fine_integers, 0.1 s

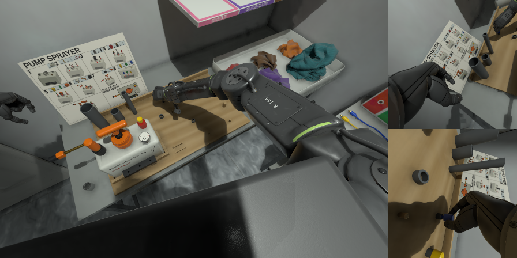R 664 2 57, 59 -16 -79, 26 97 0, 5, tips 12 27 105, 13 51 106, 5 37 58, -8 34 52, -17 34 46. L 514 412 272, 0 0 -100, -95 31 0, 16, tips 13 -19 105, 13 -60 105, 5 -36 62, -8 -34 55, -18 -32 50. Base. Head -15 61. Camera 117 -15 680, 46 -13 -88, -26 -97 0
66434,205,5688,3290,24612,-1091,452,1246,2676,10457,1292,5094,10576,542,3682,5764,-833,3373,5164,-1739,3358,4649,51362,41228,27218,18468,-25382,-40,1606,1288,-1939,10462,1314,-5970,10505,510,-3639,6223,-819,-3397,5527,-1814,-3227,4981,0,0,0,-2642,10682

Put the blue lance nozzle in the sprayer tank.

66536,235,7026,3294,24617,-1092,0,1366,3950,10066,1510,3876,10167,541,3681,5502,-835,3368,5007,-1740,3323,4490,51367,41224,27218,18474,-25386,-52,1610,1353,-1872,10427,1306,-5963,10498,479,-3681,6219,-823,-3393,5498,-1797,-3229,4993,6,14,-4,-2638,10673
